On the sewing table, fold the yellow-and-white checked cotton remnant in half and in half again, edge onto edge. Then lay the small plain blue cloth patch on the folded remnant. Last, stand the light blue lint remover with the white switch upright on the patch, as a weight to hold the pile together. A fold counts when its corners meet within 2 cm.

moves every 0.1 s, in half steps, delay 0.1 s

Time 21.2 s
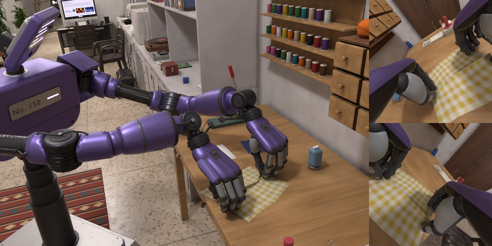C525 R522711514499600499571500430067t526535718i537628720m507629719r478630713l452633691e382630494 L571710554500600499441501581000t525436718i536411720m508412718r478412713l452408691e465663662

Ri500493500m500495500r500495500l500495500
Rt500505500i500493500m500495500r500495500l500495500
Rt500505500i500493500m500495500r500495500l500495500
Rt500505499i500493499m500495500r500495500l500495500
Rt500505499i500493499m499495500r500495500l500495500
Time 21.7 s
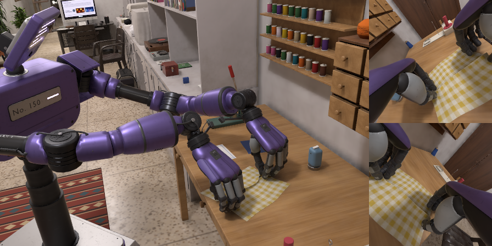C525 R522711514499600499571500430052t526542718i536619720m508621719r478621713l452625691e382630494 L571710554500600499441501581000t525436718i536411720m508412718r478412713l452408691e465663662

Rt500505500i500494500m499495500r500495500l500495500
Rm500495500r500495500l500495500
Rt500504500i500495500m500495500r500495500l500495500
Rt500505500i500494500m500495500r500495500l500495500
Rt500505500i500494500m500495500r500495500l500495500
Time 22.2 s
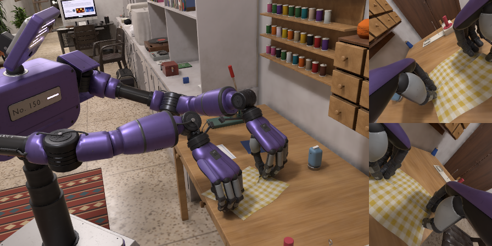C525 R522711514499600499571500430038t527548718i536612720m507613719r478613713l452618691e382630494 L571710554500600499441501581000t525436718i536411720m508412718r478412713l452408691e465663662

Rt500505500i500494500m500495500r500495500l500495500
Rt500505500i500493500m500495500r500495500l500495500
Rt499505500i500493500m500495500r500495500l500495500
Rt499505500i500493499m500495500r500495500l500495500
Rt500505500i500493499m500495500r500495500l500495500
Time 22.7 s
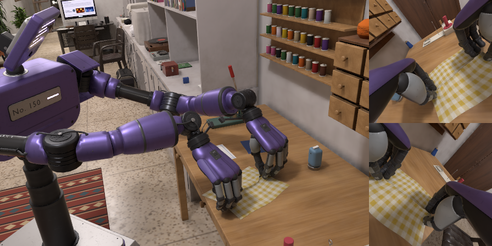C525 R522711514499600499571500430022t527556718i536602720m507605719r478605713l452609691e382630493 L571710554500600499441501581000t525436718i536411720m508412718r478412713l452408691e465663662

Rt500506500i500493500m500495500r500495500l500495500
Rt500506500m500495500r500495500l500495500
Rt500507500i500494500m500495500r500494500l500495500
Rt500507499i500493499m500495500r500494500l500495500
Rt500508499i500493499m500495500r500494500l500495500
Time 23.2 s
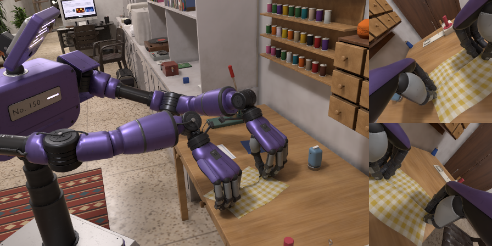C525 R522711514499600499571500430007t526562719i536594720m507597719r478597713l451601691e382630494 L571710554500600499441501581000t525436718i536411720m508412718r478412713l452408691e465663662

Rt500503499i500498499m500495500r500494500l500495500
Rm500494500r500495500l501495500
Rt500506498i500496499m500499499l501495500
Rt501515496i499491497m500498498
Rt502525492i499486495m501496497
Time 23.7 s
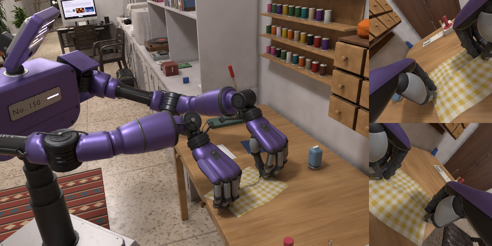C525 R522711514499600499571500430002t526563718i537592720m507591720r478588713l452593691e382630494 L571710554500600499441501581000t525436718i536411720m508412718r478412713l452408691e465663662

Rt503532489i498483493m501493496
hold
hold
Ri499483494
hold
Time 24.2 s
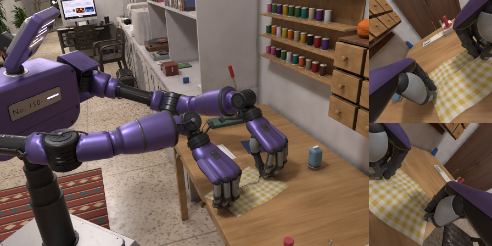C525 R522711514499600499571500430000t526566718i536591720m507592719r478588713l452591691e382630494 L570710554500600499441501581000t525436718i536411720m508412718r478412713l452408691e465663662

hold
hold
hold
hold
hold
hold
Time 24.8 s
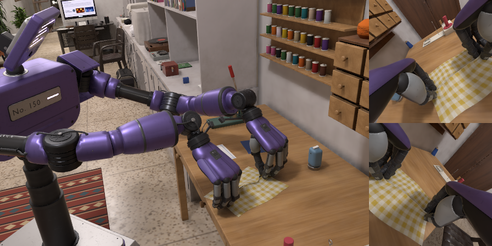C525 R522711514499600499571500430000t527566718i537591720m507591719r478588713l452591691e382630494 L570710554500600499441501581000t525436718i536411720m508412718r478412713l452408691e465663662

hold
hold
hold
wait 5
R496496501 L499498501
R496484501 L499484501
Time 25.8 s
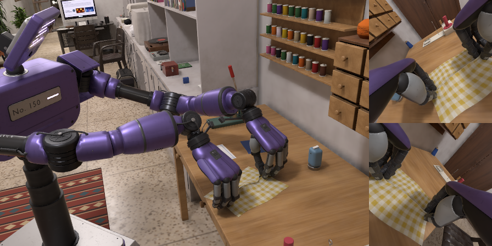C525 R522711514499600499571500430000t527566718i537591720m507591719r478588713l452591691e382630494 L570710554500600499441501581000t525436718i536411720m508412718r478412713l452408691e465663662

R497468500 L499470501
R494456500 L496456501e508464470
R494450500 L496450501
R494456500 L497452500
R496464499501500501500 L499464499
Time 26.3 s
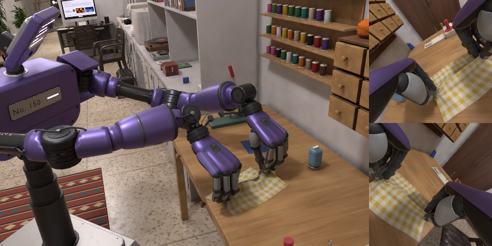C525 R522702514499600499571500430000t527566718i537591720m507591718r478588713l452591691e382625493 L571702554501600499441501581000t525435718i536411720m508411718r478412713l452408691e466659663

R497470500 L497472500
R497476500e507490538 L497476500
R496482501 L497478500
L497488500
R494498500
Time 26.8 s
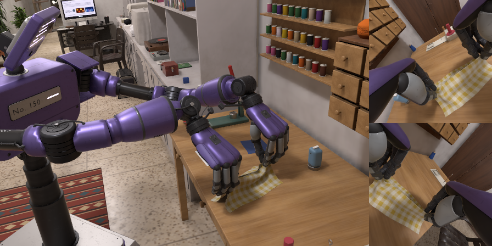C525 R522694514499600499571501430000t527566718i537591720m507591718r478588713l452591691e382620493 L571694554500600499441501581000t525435718i536411720m508411718r478412713l452408691e467655662

hold
hold
hold
hold
R494498500 L497498500
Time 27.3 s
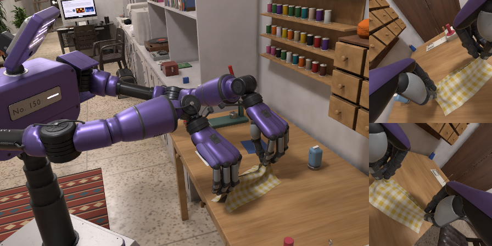C525 R522694514499600499571500430000t527566718i537591720m507591718r478588713l452591691e382620493 L571694554500600499441501581000t525435718i536411720m508411718r478412713l452408691e467655662

hold
L496498501
hold
hold
hold
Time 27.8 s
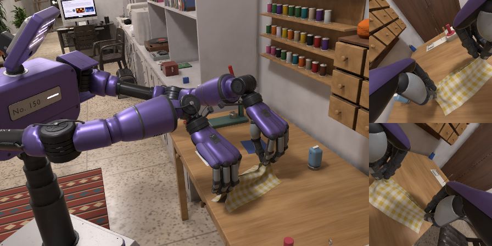C525 R522694514499600499571500430000t527566718i537591720m507591718r478588713l452591691e382620493 L571693554500600499441501581000t525435718i536411720m508411718r478412713l452408691e467655662

R494474500 L497474500
R493444498 L497442497
R492410494499502499500 L496408490499502499500
R485404490497504500500 L492400477496506499500
R472428474494508500500e503468520 L489428449490514496500
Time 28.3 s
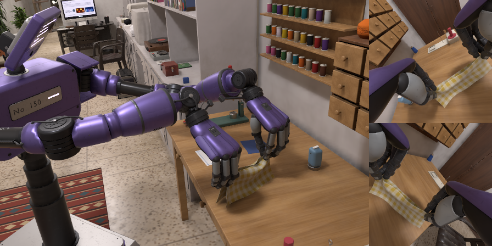C525 R522684514500600499571500429000t527566718i537591720m507591718r478588713l452591691e382615492 L571683553500600498442502581000t525435718i536411720m508411718r478412713l452408691e468650661

R465466458493514498500e499486496 L491466419485522493500
R464496446492516497500e499506482 L492498399483524491500
R463506441492516500500e499510487 L490508395482524490500
R461498446491518503500 L485498398479524487500
R460494453491518503500 L480490402476524484500
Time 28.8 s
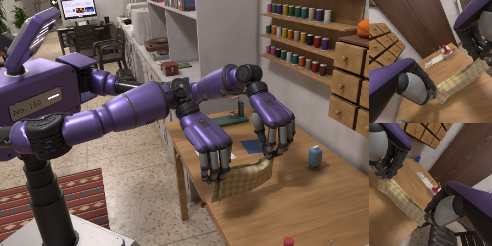C525 R515674502504600491561491422000t527567718i537591720m507591718r478588713l452591691e378610480 L570674532502599486459513590000t524435718i536411720m508411718r478412713l452408691e468643646

R464500460491514503500 L479500412480520486500
R475506460493512501500 L484508423482516487500
R485508470494510503500 L491508445486510491500
R486506483496508504500 L491504465490506493500
R489500491 L489496480493504493500
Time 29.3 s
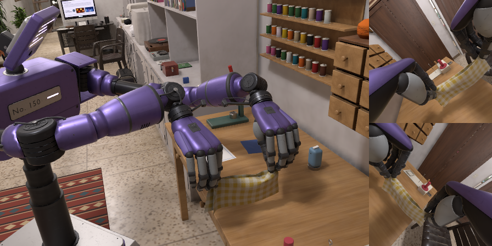C525 R507673491505599484551484415000t527567718i537591721m507591718r478588713l452591691e376610473 L567674509506595471479530593000t524435718i536411720m508411718r478412713l452408691e464640632

L489498494496500496500
R497502500
hold
R496500501499502501500
R494498500
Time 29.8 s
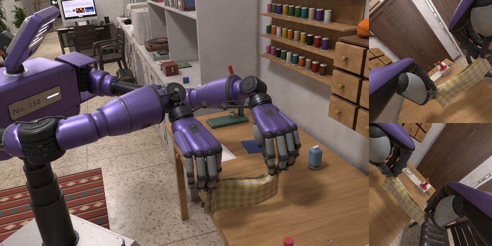C525 R507674490503598483549484415000t527567718i537591721m507591718r478588713l452591691e376610475 L566674506508594468482533593000t524435717i536411720m508411718r478412713l452408691e463641631

hold
hold
hold
hold
hold
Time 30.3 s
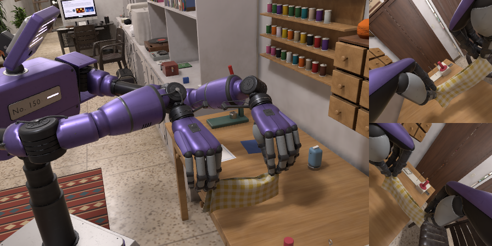C525 R506673490503598482549483414000t527567718i537591721m507591718r478588713l452591691e376609476 L566673506508594468482533593000t524435717i536411720m508411718r478412713l452408691e463641631

hold
hold
hold
hold
hold
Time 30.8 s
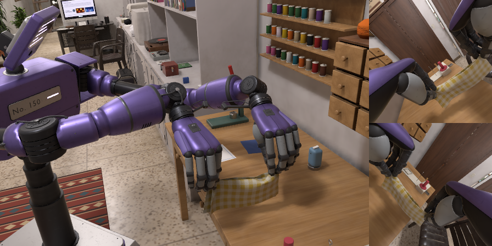C525 R506673490503598482549483414000t527567718i537591721m507591718r478588713l452591691e376609476 L566673506508594468482533593000t524435717i536411720m508411718r478412713l452408691e463641631

hold
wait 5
R493514510 L493510513
R491528522 L490524524503500500500
R488540537499498499500e512526527 L490538538
R485542548496498499500 L487540546
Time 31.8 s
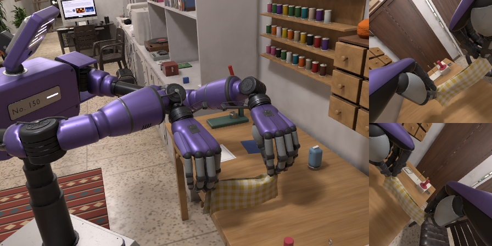C525 R506676492503598483549484414000t527567718i537591721m507591718r478588713l452591691e377611476 L566676508508595469481532593000t524435717i536411720m508411718r478412713l452408691e463644633

R481538555496500499500 L482538556e502532531
R481532561496500499500 L482530559
R481530561494500500500 L485526562496502501500
R481530561493500501500 L484526561494502503500
R482532562493500501500 L485532562494502503500
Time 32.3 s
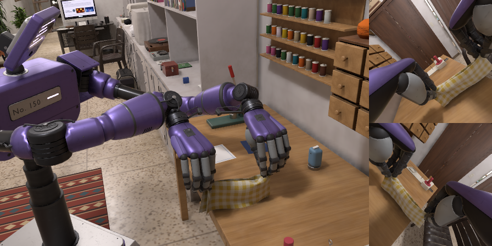C525 R502685506505597478549478415000t526567718i537591721m507591718r478588713l452591691e379616481 L562685522510594468481534592000t524435717i536411720m508411718r478412713l452408691e463662651

R482532562493500498500 L486534561494502503500
R479534559493500498500e515526558 L485536559494502503500
R479534559493500498500e513526560 L484536561494504503500
R482536559492500500500e510530562 L484538561491504503500
R482538559492500500500e509548564 L485540559491502503500
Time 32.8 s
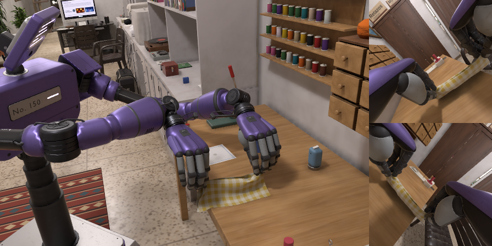C525 R498694521507595471548471417000t526567718i537591721m507591718r478588713l452591691e382621493 L558693538512592462482540590000t524435717i536411720m508411718r478412713l452408691e459677669

R481540558492500500500e506562564 L484544558491502503500
R482538556492500497500e502558559 L485538556492502500500
R484534549492500497500e499556557 L485534551493502501500
R485530542493498498500e498554547 L488532542494502503500
R488522531496498499500e497540534 L492524530496502501500
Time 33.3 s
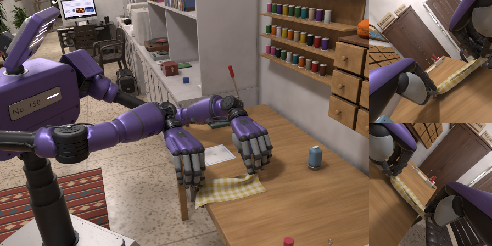C525 R494703536508592463547464420000t526567718i537591721m507591718r478588713l452591691e384632508 L554703552514587453483548586000t524435717i536411720m508411718r478412713l452408691e450690684

R490516521497500497500 L493518521499502501500
R491508511 L494508511
hold
hold
hold
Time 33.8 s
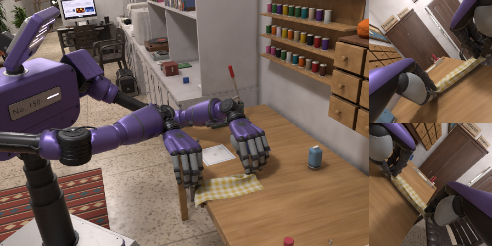C525 R493707541509591460547461421000t526567718i537591721m507591718r478588713l452591691e383637513 L553707557513586450484551584000t524435717i536411720m508411718r478412713l452408691e447694688

hold
hold
hold
R497500503t502524491i498486494m500497498r500503500l499503500 L497500503t504476492i499512495m500502498r499497500l499497500
R496498504503500500500t501505496i500509501m500510500r500511500l497515501 L497498506t503494496i501491501m499489500r500489500l497486501
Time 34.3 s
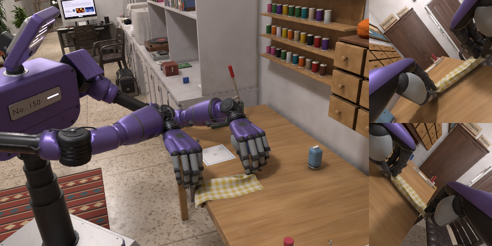C525 R493707541509591460547461421000t526567718i537591721m507591718r478588713l452591691e383637513 L553707557513586451483550585000t524435717i536411720m508411718r478412713l452408691e448693688

R496496507504500501500t500483500i500520500m500519500r499531502l497523501 L494496508t502515500i501479501m499476502r499469502l499479501
R496494507504500501500t500475501i500525499m500525501r500524500l501525500 L494494508t501524501i500473500m500481500r501476500l500479500
R494496508506500500500t500475502i499518500m500517501r501512498l502517499 L496494510i499481500m500484500r501488498
R494496508507500502500t500489500i500511499m500510500r501507498l502510499 L496496513t500511501i500488499m500489500r500493499l501488499
R496496507507500502500m500503500r500506500 L494496511
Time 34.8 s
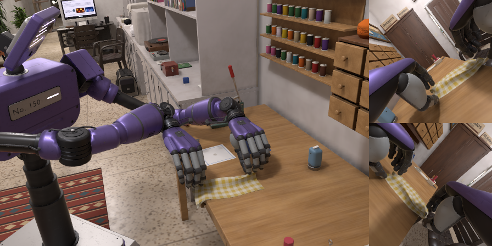C525 R492706543508593464548465419047t526544718i536617720m507618719r479614712l452621691e383636512 L553706559513586451483550585044t526455718i536384720m507386718r479386712l451383691e447694690

R496494507506500503500 L494496508
R494496508504500501500l500501500 L496496510
R494496508506500500500 L496496510t500499500
R494496508506500500500t500501500 L496496510
R494496506504500501500 L496496507
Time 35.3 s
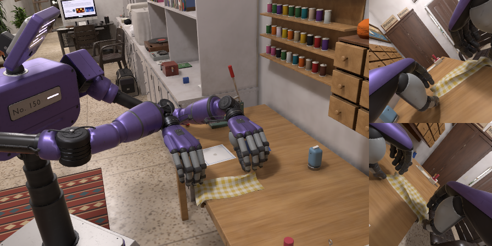C525 R492705546507595469548470418051t526543717i537620719m507620719r478621713l452624691e383636511 L552705562513586451483551585051t526456718i537380720m507380719r478379713l452376691e446694692

R496498504 L497496506
R496500504501500501500 L497498506
R497500503 L497498503
hold
hold
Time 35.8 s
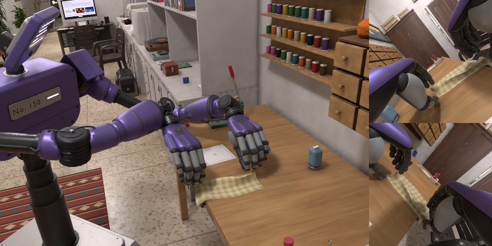C525 R491704547506595471548472417050t527544717i537620719m507620719r478621713l452624691e383636511 L552704563513586451483551585050t526456718i537380720m507380719r478379713l452376691e446694693

hold
hold
R486476494508496500500 L497486497506498503500
R473452487516490499500e495484424 L499472493514496506500
R467428468523484500500e489456385 L499456484521496507500
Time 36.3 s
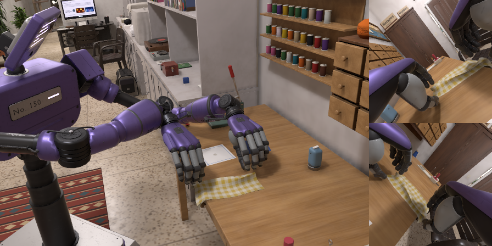C525 R490701547507596474550474417050t527544717i537620719m507620719r478621713l452624691e383636509 L552703563511588454482548586050t526456718i537380720m507380719r478379713l452376691e447693693

R464424454524478505500e481428368 L496454479525496509500
R470436434521474510500e468422361 L495470474525496506500
R474458416515472513500e460452369 L489484472523496503500
R480474405511470514500e451484375 L486494469518498502500
R483480399508468514500e442498378 L486498469516498502500
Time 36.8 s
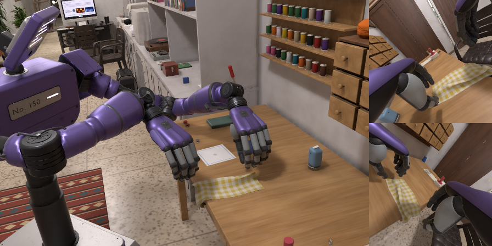C525 R482686532509599491569487429050t527544717i537620719m507620719r478621713l452624691e376620472 L550696558505597475476526594050t526456718i537380720m507380719r478379713l452376691e458678684

R485482398508468511500e438502385 L485500467516498502500
R485480398508470509500e436506397 L484500466514500500500
R486480397507470507500e435524407 L483500469514500500500
R490482398507468507500e436532417 L485502473513500502500
R496494398506468506500e437530427 L483512480510500502500
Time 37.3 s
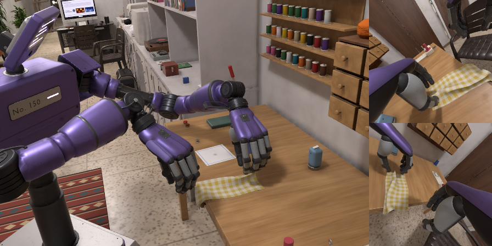C525 R479681506502600498589497454050t526544717i537620719m507620719r478621713l452625691e358618442 L547697550502599490475510596050t526456718i537380720m507380719r478379713l452376691e462670673

R506500397504468501500e442522437 L485520484508500500500
R511498400501468499500 L483520488506500500500
R511496400501468499500 L482520490504500501500
R516498398501470496500 L485526493503500500500
R518500401503470494500 L487532493503500500500
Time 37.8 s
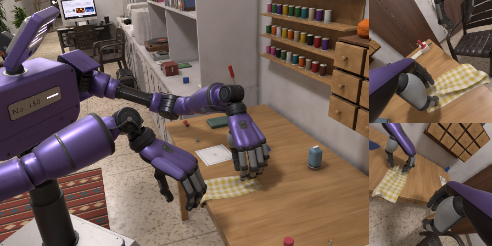C525 R481680480498600499599502485050t526544717i537620719m507620719r478621713l452625691e343622425 L543702547500600498475502597050t526456718i537380720m507380719r478379713l452376691e463668667

R515504413501474496500 L490532496503500500500
R514500425500480494500 L494528497
R511500448500486494500 L497522500
R506500463500490494500e508510506 L496516501
R500502480499496496500 L497508500
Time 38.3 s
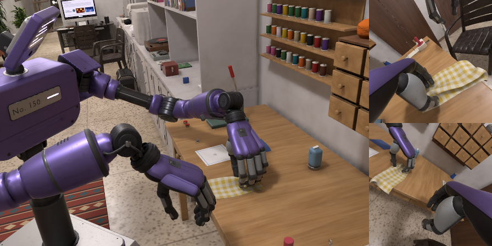C525 R485680461499600501600501508050t526544717i537620719m507620719r478621713l452625691e337625420 L542710546500600500475500597050t526456718i537380720m507380719r478379713l452376691e461671667

hold
hold
R499502501 L497500500
R500502500500500500500
hold
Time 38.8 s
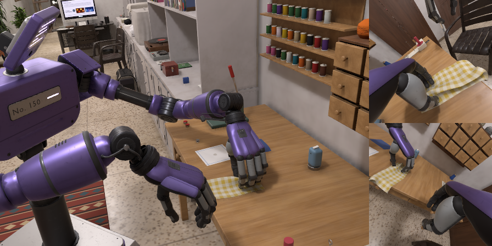C525 R486681459500600500600500509050t526544717i537620719m507620719r478621713l452625691e335625419 L542710546500600499475501597050t526456718i537380719m507380719r478379713l452376691e461672667

hold
R496500501 L499502501
Li499500500
hold
hold
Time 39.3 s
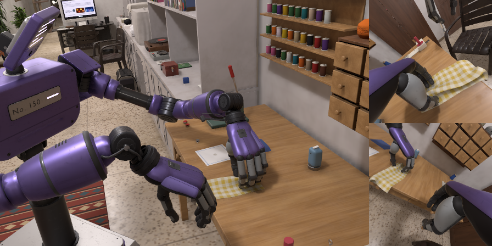C525 R486681459500600500600500509050t526544717i537620719m507620719r478621713l452625691e335625419 L542710547500600499475501597050t526456718i536380719m507380719r478379713l452376691e461672667

Lt500509500i500492500m500492500r500492500l500492500
Lt500520499i500481500m500484500r500484500l500485500
L497504503t501528499i500473499m500481500r501484500l501485500
L496502504t500518499i500476499m500487500r500487500l501489500
L496502507t500505500i500484499m500492500l500492500
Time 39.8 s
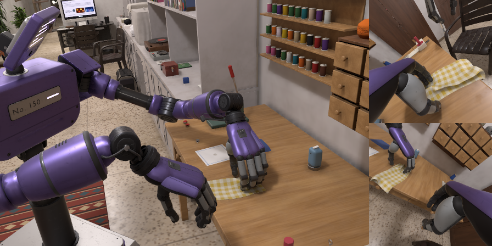C525 R486681459500600500600500509050t526544717i537620719m507620719r478621713l452625691e335625419 L542711547500600499475501597093t526479717i536358719m507362719r478363713l452360691e461672667

L496502507t500497501i501497500m501495500
L496502507t500496501i501507501
L496500507i500510501
L497502508
L497502508
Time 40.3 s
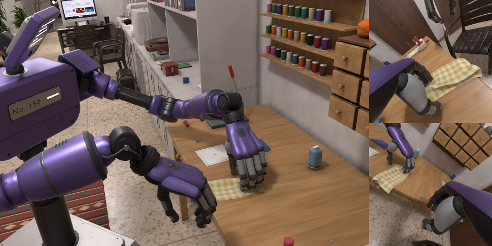C525 R486681459500600500600500509050t526544717i537620719m507620719r478621713l452625691e335625419 L541711548500600499475501597096t526478718i537356719m508356719r478358713l452354691e461673669

L496502510i500502500m500501500
L494502508
L496502507i500502500m499502500
L496502507
L496502507m499502501
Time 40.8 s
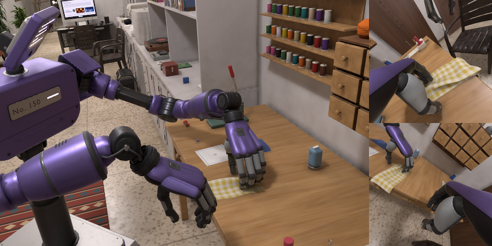C525 R486681459500600500600500509050t526544717i537620719m507620719r478621713l452625691e335625419 L541711550500600499475501597094t526477718i537358719m507357719r478358713l452354691e460674671

L496502507
hold
L497502503m500501500
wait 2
Lm501501500
hold
